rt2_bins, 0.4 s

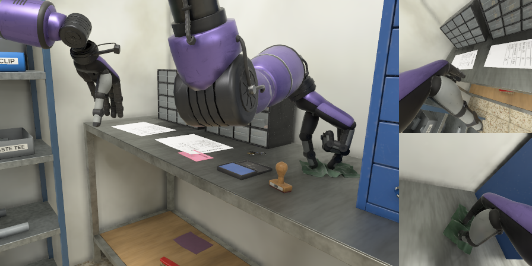R 632 -795 905, 0 2 -100, 4 -100 -2, 12, tips 27 55 216, 27 110 218, 11 76 123, -17 70 110, -37 70 99. L 764 -24 1009, 0 0 -100, -100 0 0, 168, tips 26 19 216, 37 -182 218, 7 -183 219, -22 -184 213, -49 -181 180. Camera -349 -502 1207, 97 11 -22, 11 -99 1

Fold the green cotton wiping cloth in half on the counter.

0 128 128 127 128 128 128 255 129 136 127 129 119 127 128 128 122 127 129 123 127 129 123 128 128 128 128 128 128 0 128 128 128 128 128 128 128 128 128 128 128 128 128 128 128
